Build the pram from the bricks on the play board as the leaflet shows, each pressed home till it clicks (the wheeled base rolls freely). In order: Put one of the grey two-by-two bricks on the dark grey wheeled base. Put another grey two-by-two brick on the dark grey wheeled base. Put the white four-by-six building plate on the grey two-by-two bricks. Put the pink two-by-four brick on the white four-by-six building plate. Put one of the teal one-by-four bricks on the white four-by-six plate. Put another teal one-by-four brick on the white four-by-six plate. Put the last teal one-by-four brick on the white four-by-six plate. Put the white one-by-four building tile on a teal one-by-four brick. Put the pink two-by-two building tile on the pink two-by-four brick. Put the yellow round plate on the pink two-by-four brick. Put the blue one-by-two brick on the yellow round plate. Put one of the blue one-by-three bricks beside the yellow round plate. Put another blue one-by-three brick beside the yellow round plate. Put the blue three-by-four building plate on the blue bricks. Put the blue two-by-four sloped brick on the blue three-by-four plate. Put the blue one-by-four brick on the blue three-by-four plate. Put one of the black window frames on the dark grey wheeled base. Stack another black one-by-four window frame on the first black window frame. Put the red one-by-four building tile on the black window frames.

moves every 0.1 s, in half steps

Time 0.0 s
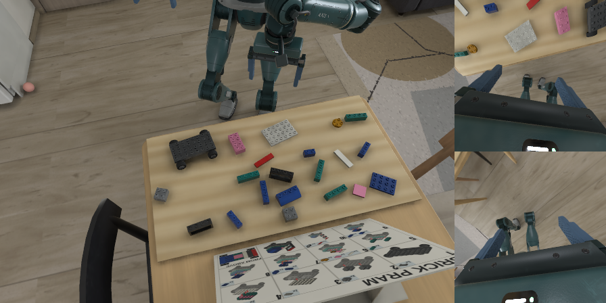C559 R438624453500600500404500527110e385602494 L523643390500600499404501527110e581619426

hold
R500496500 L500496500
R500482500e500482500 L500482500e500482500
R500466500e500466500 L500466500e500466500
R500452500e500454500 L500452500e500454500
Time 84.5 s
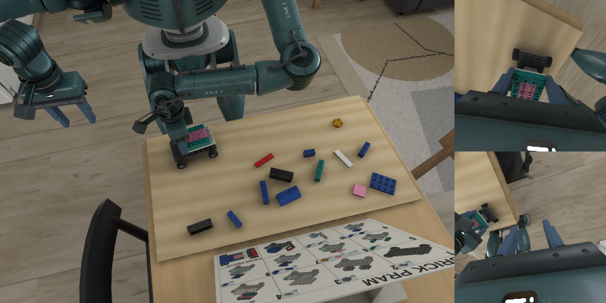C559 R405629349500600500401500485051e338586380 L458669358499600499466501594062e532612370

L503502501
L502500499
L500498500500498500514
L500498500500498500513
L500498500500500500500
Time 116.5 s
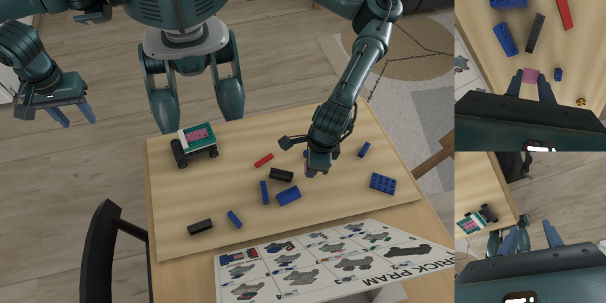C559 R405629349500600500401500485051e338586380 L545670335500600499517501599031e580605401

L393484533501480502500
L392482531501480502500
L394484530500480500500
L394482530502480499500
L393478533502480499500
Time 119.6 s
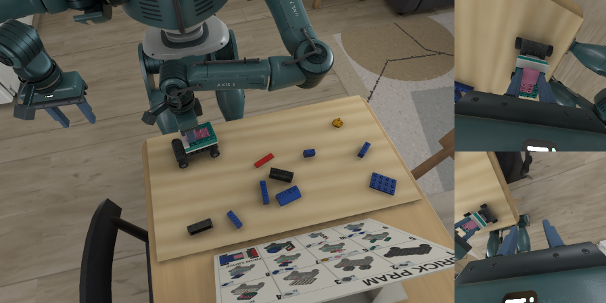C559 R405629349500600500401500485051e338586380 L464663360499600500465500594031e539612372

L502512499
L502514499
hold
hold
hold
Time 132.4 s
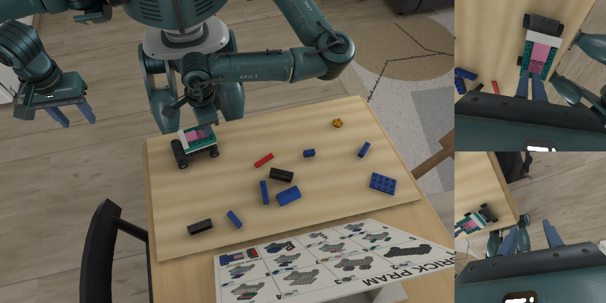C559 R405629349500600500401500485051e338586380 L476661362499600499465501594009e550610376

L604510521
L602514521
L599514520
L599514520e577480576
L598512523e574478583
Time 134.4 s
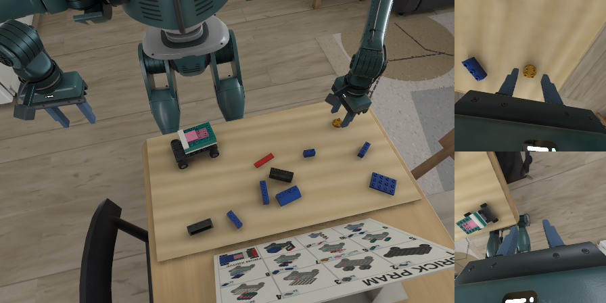C559 R405629349500600500401500485051e338586380 L577679382499600499468500595047e593594449

L503506501
hold
hold
L504504499
L506510500500502500500
L504518501
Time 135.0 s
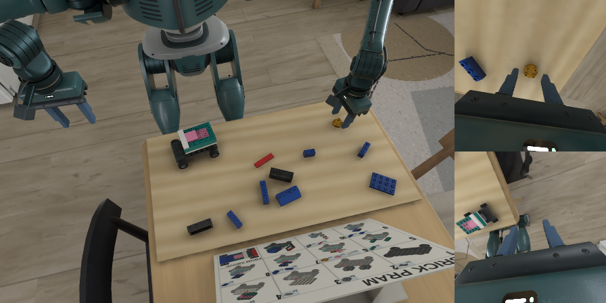C559 R405629349500600500401500485051e338586380 L577680382499600499468500595047e593594449

L503520501
L500516500
L500508500
hold
hold
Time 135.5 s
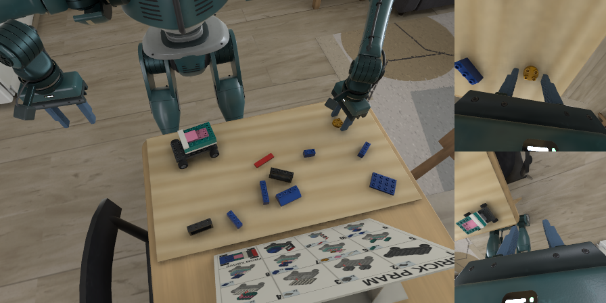C559 R405629349500600500401500485051e338586380 L578683382499600499468500595047e593595448

L500500500500500500466
hold
hold
hold
hold
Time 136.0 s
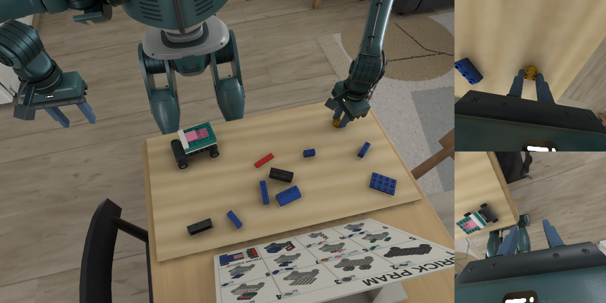C559 R405629349500600500401500485051e338586380 L578683382499600499468500595025e593595448

hold
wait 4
L493484498
L482468495
L453456490
L424454485
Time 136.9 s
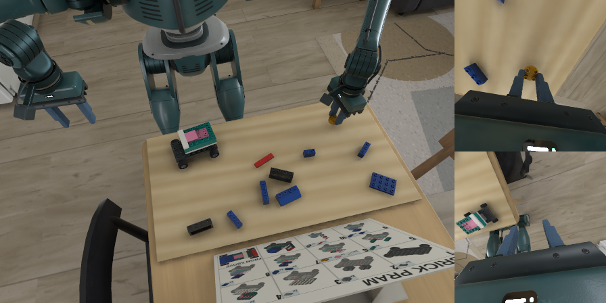C559 R405629349500600500401500485051e338586380 L571676381499600499468501595024e593594448

L403462481
L396472479500498500500e500514441
L396478477e496518430
L394476478
L393478480
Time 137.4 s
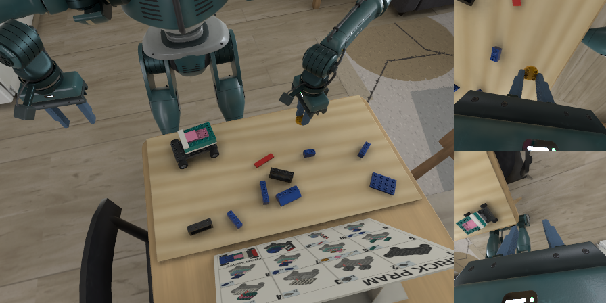C559 R405629349500600500401500485051e338586380 L546669376500600499468501595024e592599433

L393478480500498500500
L393478482
L396478484500498500500e464518402
L395478482e452516398
L399480481501498502500e443516403
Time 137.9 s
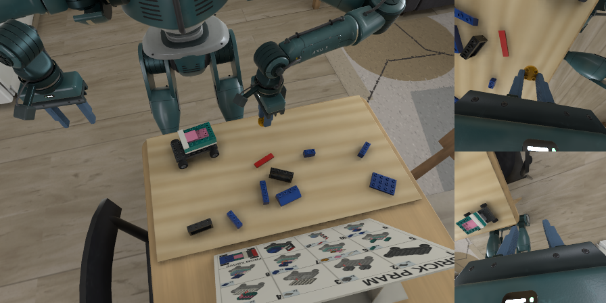C559 R405629349500600500401500485051e338586380 L514663371500600499466501594024e583605407

L396480479501498502500e435512404
L398478479
L398478479500498500500
L396480477
L394490480
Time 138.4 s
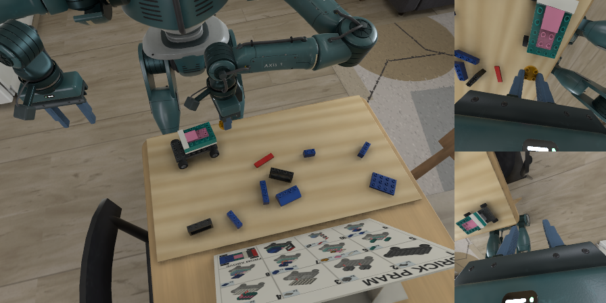C559 R405629349500600500401500485051e338586380 L487657365500600500464500593024e562607383

L401500482
L426514486
L457522491
L482522497
L496514499
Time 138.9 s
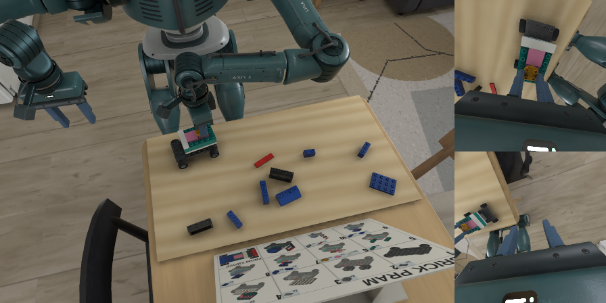C559 R405629349500600500401500485051e338586380 L473661363500600499464500593024e547610374

L501510502
L503506501
hold
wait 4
L501500502
L501500504
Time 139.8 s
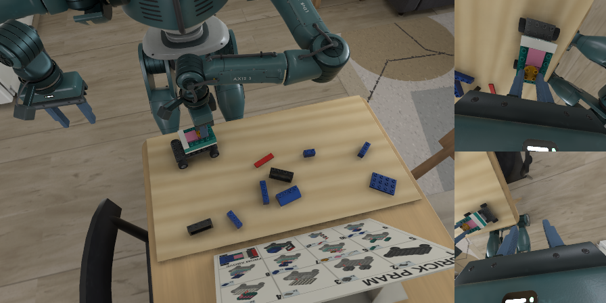C559 R405629349500600500401500485051e338586380 L473662363500600499464500593024e547611375

L501502504
hold
L498502501
L497502499
L497504499
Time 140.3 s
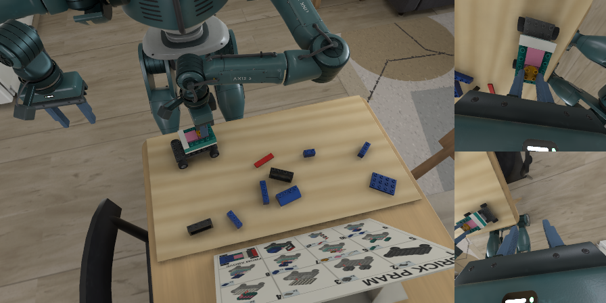C559 R405629349500600500401500485051e338586380 L473663363500600499464500593024e547611375

L500504500
L500506500
L500508500
L500508500
hold
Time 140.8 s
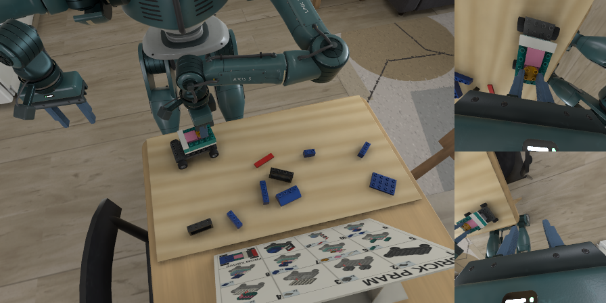C559 R405629349500600500401500485051e338586380 L473663363499600499464501593024e547612375

hold
hold
hold
L503512501
L503516501
L503518501
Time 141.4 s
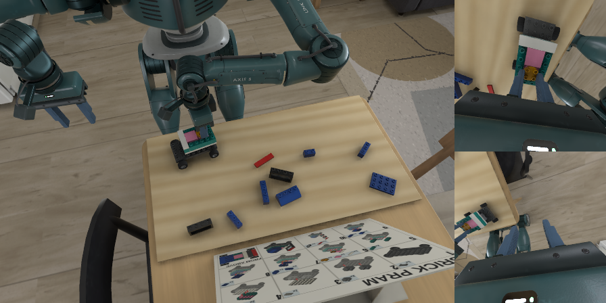C559 R405629349500600500401500485051e338586380 L473664363499600499464501593024e547612375

L501516502
hold
L503516501
hold
hold
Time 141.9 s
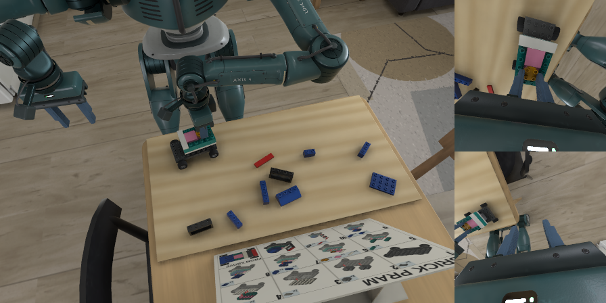C559 R405629349500600500401500485051e338586380 L473664363499600499465501593024e547612375

hold
L503510501
L503504501
L503502501
L501500502500500500514
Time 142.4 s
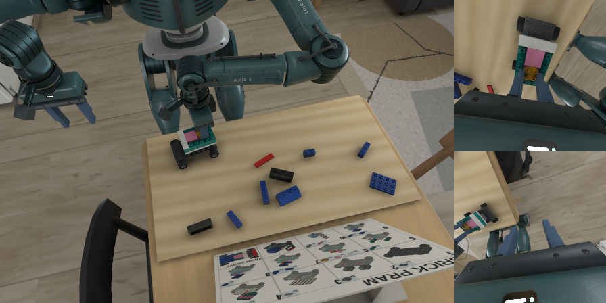C559 R405630349500600500401500485051e338586380 L473664363499600499465501593024e547612375

L501500502500500500513
hold
hold
L500498500
L504482499
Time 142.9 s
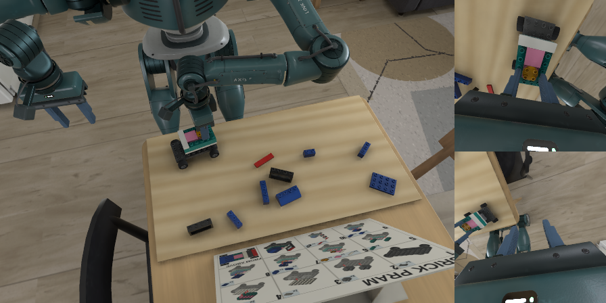C559 R405629349500600500401500485051e338586380 L473664364499600499464501593037e548612375

L514464498500496500500
L543456496500484500500
L574460495500470500516e564472529
L594482490500458500500
L603508485500452500500
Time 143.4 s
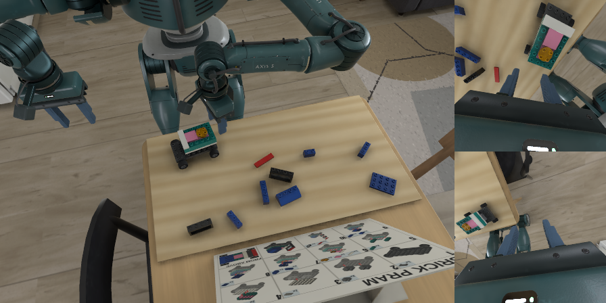C559 R405629349500600500401500485051e338586380 L484655363499600498451501587045e560607381

L603524487502450499500
L605526487501450497500
L601526488499452498500
L599524487500450500500
L601522488500450500500
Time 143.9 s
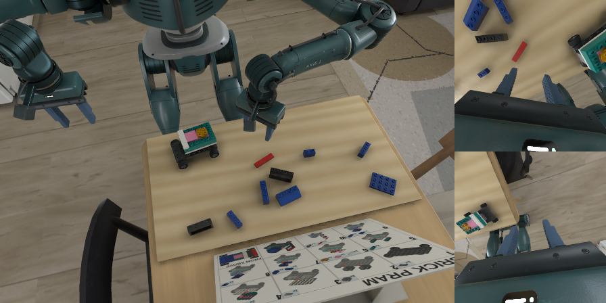C559 R405629349500600500401500485051e338586380 L514661359500600499414500552053e578608399

L605522487500450500500
L605526487500452500500e534486560
L603530487499450498500
L597534489499452498500
L587538490500454500500
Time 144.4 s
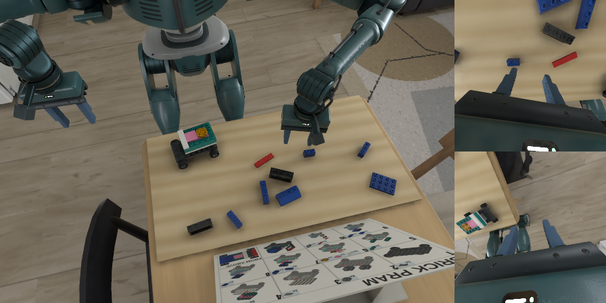C559 R405629349500600500401500485051e338586380 L542669355501600499400501508053e587606415

L563538492500468500500
L534536495500484500500
L514524498
hold
hold
